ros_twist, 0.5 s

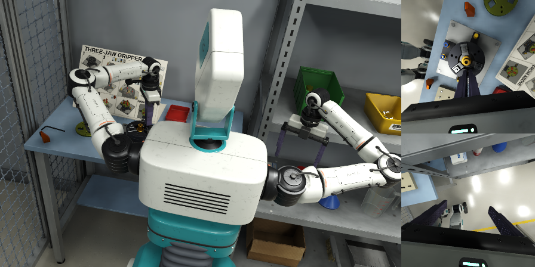R 349 -320 182, 0 0 -100, -34 -94 0, 128. L 520 280 106, 0 0 -100, 85 52 0, 4. Base. Camera -704 -26 969, 81 5 -58, 15 -98 12

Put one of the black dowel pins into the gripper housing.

right_twist: {linear: {x: 0.000, y: 0.000, z: 0.000}, angular: {x: 0.00, y: 0.00, z: 0.00}}
right_gripper: {position: 0.128}
left_twist: {linear: {x: 0.000, y: 0.000, z: -0.015}, angular: {x: 0.00, y: 0.00, z: 0.00}}
left_gripper: {position: 0.000}
cmd_vel: {linear: {x: 0.000, y: 0.000}, angular: {z: 0.000}}
